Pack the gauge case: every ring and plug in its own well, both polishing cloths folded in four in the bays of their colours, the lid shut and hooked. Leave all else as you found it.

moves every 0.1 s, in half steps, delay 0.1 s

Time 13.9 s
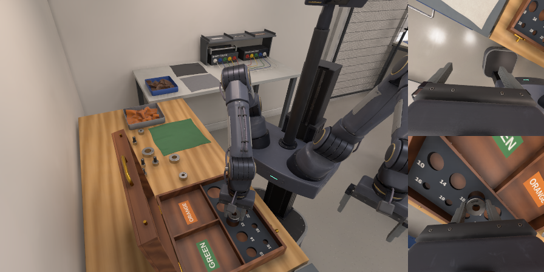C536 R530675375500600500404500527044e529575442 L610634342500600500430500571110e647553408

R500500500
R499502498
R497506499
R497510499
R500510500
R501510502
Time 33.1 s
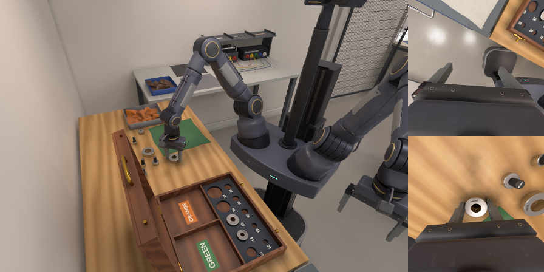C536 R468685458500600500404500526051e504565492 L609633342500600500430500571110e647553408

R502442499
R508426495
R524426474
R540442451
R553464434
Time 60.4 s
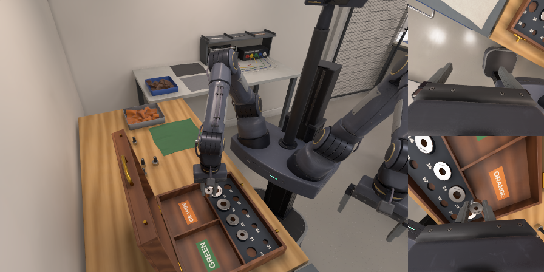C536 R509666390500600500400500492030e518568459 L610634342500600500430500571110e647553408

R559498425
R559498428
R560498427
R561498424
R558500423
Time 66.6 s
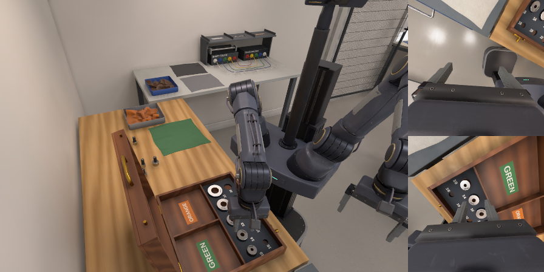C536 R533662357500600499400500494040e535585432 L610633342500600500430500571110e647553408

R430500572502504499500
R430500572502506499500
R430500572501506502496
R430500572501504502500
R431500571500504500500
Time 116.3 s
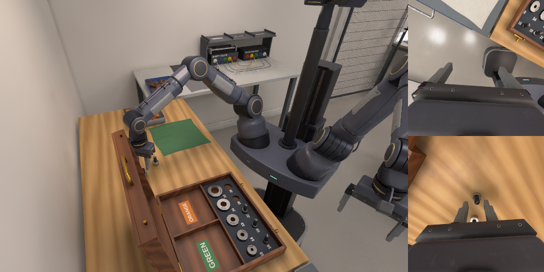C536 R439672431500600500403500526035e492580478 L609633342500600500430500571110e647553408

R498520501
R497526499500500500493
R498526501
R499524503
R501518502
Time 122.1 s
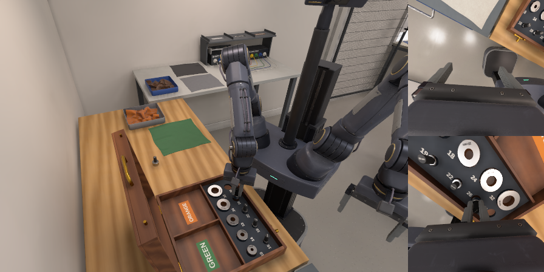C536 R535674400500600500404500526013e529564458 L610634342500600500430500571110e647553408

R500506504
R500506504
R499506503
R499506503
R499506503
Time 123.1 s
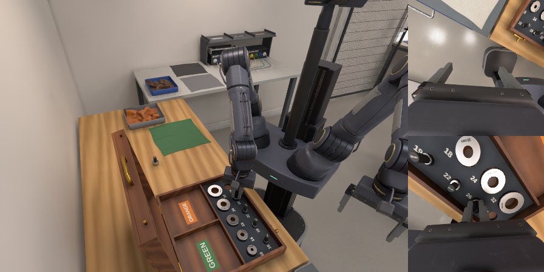C536 R535679400500600500403500526013e529565455 L610634342500600500430500571110e647553408

hold
hold
R499498503500500500500
hold
hold
hold
R499498503500500500515
R499498503500500500513
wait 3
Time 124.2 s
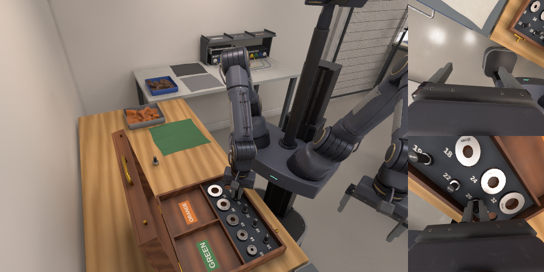C536 R535679400500600500403500526025e528565455 L610633342500600500430500571110e647553408

R501500502
hold
hold
R502486503
R502468503
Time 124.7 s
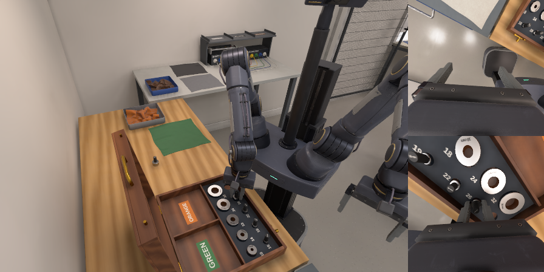C536 R535679400500600500403500526026e528565455 L610634342500600500430500571110e647553408

R499444503
R490430506500502500504
R465438519
R440454535500500500500
R424476548
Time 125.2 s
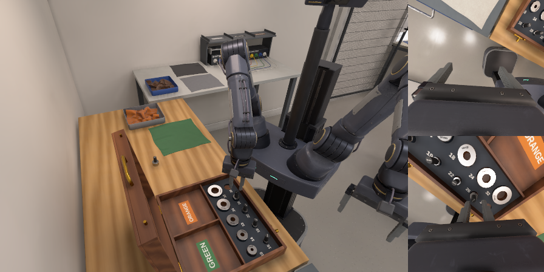C536 R532665401500600500404500527026e528560465 L610634342500600500430500571110e647553408

R419492551500500500503
R416502555
R416504555
R418504554
R422504553
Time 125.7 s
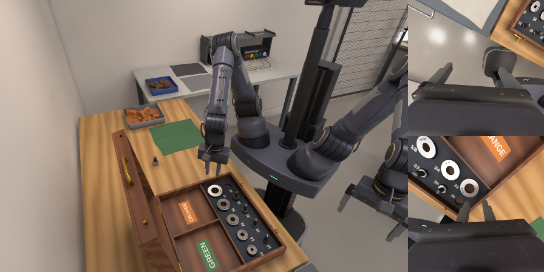C536 R507663417500600500404500527029e519558480 L610633342500600500430500571110e647553408

R420502553
R417498552500500500503
R415498553
R414500551501500502505
R415502549
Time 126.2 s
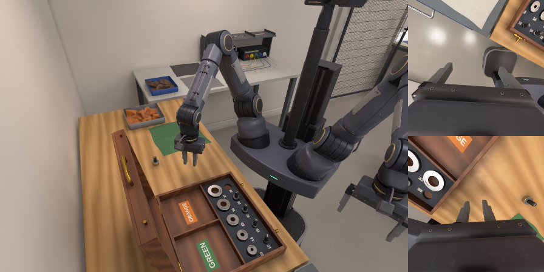C536 R486663429501600500404501527029e515559487 L610633342500600500430500571110e647553408

R416504547
R413504550
R416502550
R417500552
R422504549500500500505
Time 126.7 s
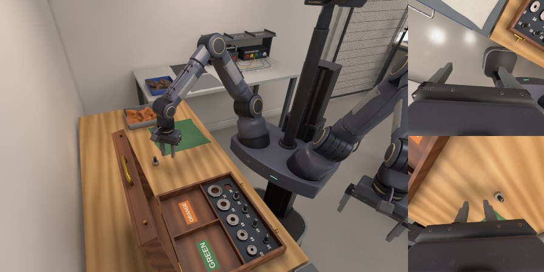C536 R460664444500600500404500527034e506564491 L609633342500600500430500571110e647553408

R437522539
R461538524
R481538512
R496528505499500503497
R501514502
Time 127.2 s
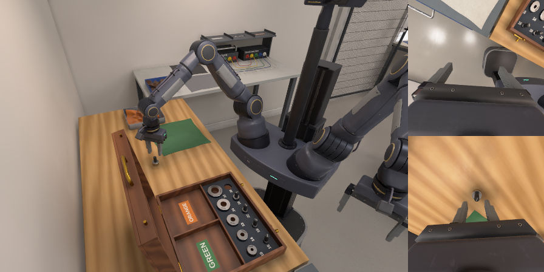C536 R448672452500600500404500527039e500569491 L609633342500600500430500571110e647553408

R503504501500500500500
hold
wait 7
R503500501
hold
hold
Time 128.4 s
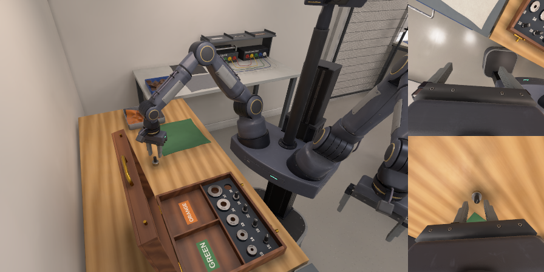C536 R448673451500600500404500526036e499569490 L609633342500600500430500571110e647553408

R501498502
R501498502500500500503
R499502498
R496508498500500500494
R495518496
R494524494500500500490
R495526496
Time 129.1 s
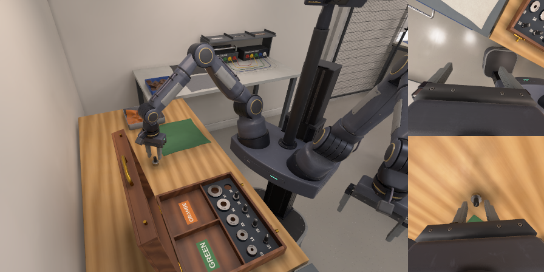C536 R447677450500600500404500526039e497572488 L609633342500600500430500571110e647553408

R498524501
R501516502
R500508500
hold
hold
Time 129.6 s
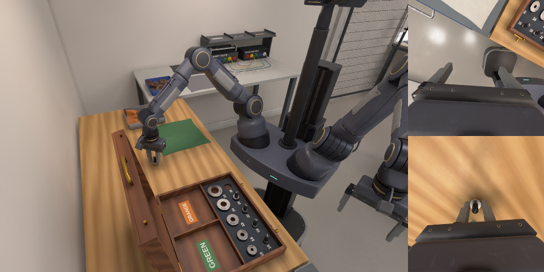C536 R446681450500600500404500526029e495574487 L609633342500600500430500571110e647553408

R501498502498500501471
hold
hold
hold
hold
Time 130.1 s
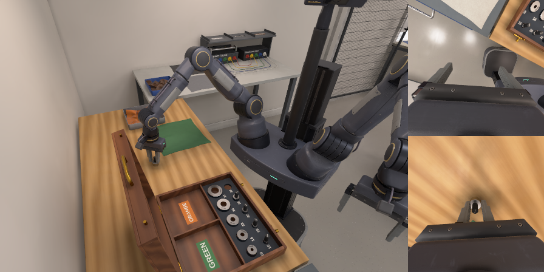C536 R447681450500600500404500526018e496574488 L609633342500600500430500571110e647553408

hold
hold
hold
R503484501
R503466501
R503444501
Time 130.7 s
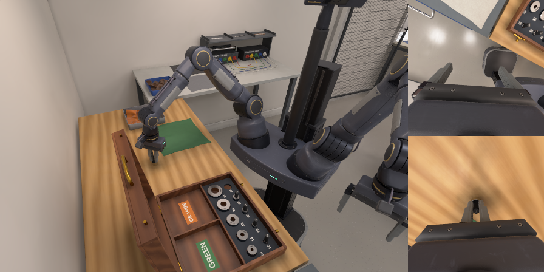C536 R447678450500600500404500527013e497572488 L609633342500600500430500571110e647553408

R508430497
R527428490
R549434481
R567458472
R579484467
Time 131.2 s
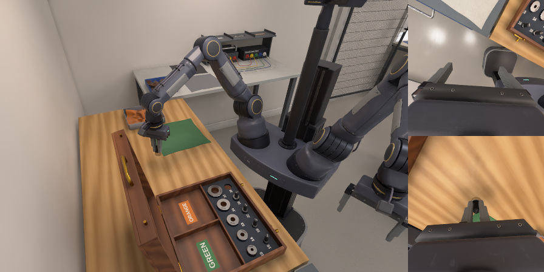C536 R456661446500600499404500526013e507564492 L610633342500600500430500571110e647553408

R585498466
R585500466
R584500464
R584498464
R584498464
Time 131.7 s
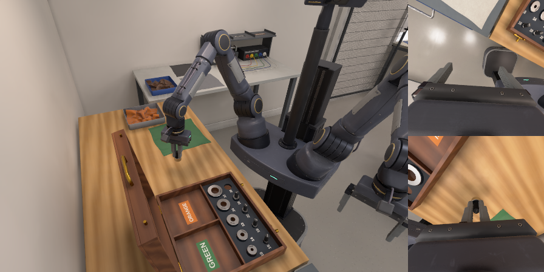C536 R479661436499600500404500527013e514559491 L610633342500600500430500571110e647553408

R587498465
R587498465
R585498463
R584498464
R584498464
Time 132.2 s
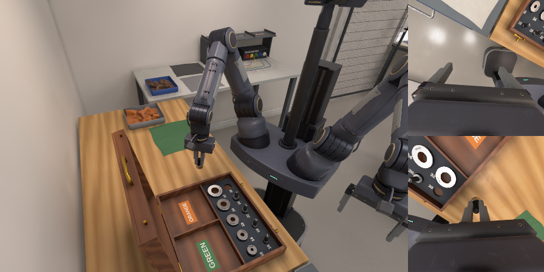C536 R500661426499600500404500527013e519557488 L610633342500600500430500571110e647553408

R589498465
R586500468
R583512467
R577524468
R551542480
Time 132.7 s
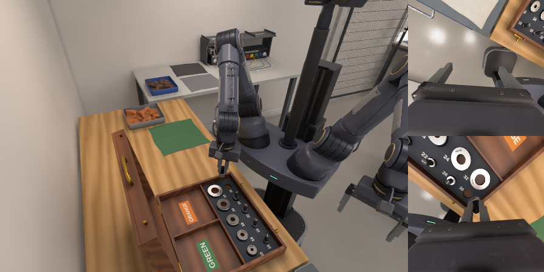C536 R524663416500600500404500527013e524556479 L610633342500600500430500571110e647553408

R523554495
R506546501
R500528504
R499512503
hold
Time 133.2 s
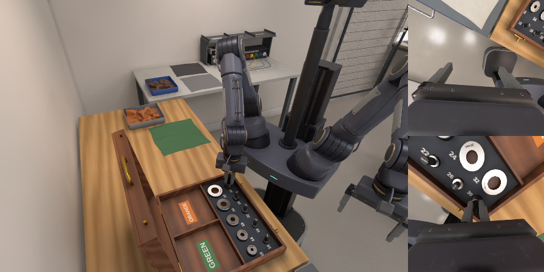C536 R529675414500600500404500527013e525559469 L610633342500600500430500571110e647553408

hold
R499498503
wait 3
R501500502
R500502500
R498504501
R498504501
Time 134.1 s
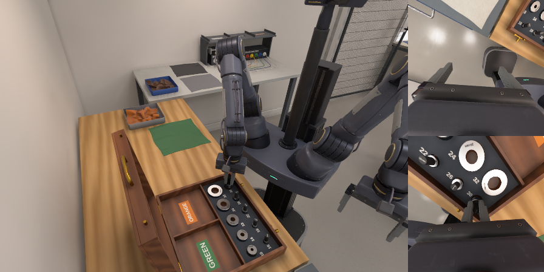C536 R529675414500600500404500526013e525560468 L610633342500600500430500571110e647553408

R499506503
R501506502
R501504502
R501504502
R501506502
